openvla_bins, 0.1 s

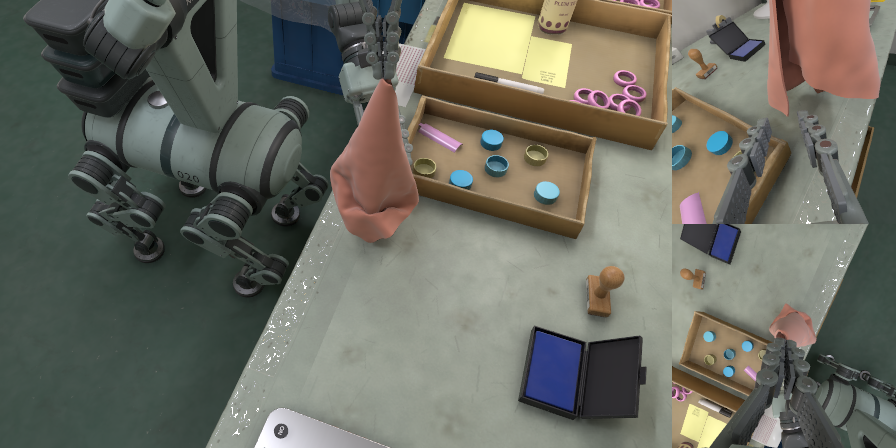R 59 -198 705, 10 76 64, -98 -5 22, 0. L 88 -105 925, 26 96 -9, -95 24 -18, 36. Camera 1500, 0 -60 -80

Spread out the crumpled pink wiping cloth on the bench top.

128 128 128 128 128 128 0 128 128 128 128 128 128 79
